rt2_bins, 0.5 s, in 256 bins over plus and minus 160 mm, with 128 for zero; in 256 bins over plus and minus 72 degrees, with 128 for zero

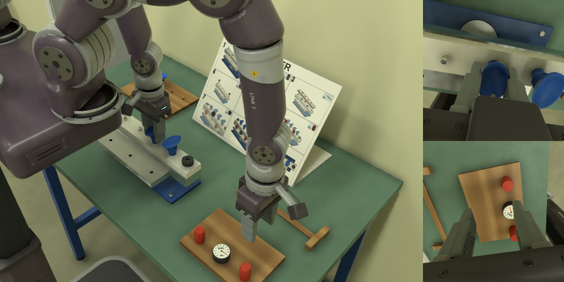R 211 -495 173, 0 0 -100, -100 0 0, 50. L 267 -98 148, 0 0 -100, 1 -100 0, 32. Base. Camera -219 -786 838, 54 53 -65, 70 -71 0

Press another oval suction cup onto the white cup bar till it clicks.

0 128 128 128 128 128 128 120 128 128 127 128 128 128 135 128 128 128
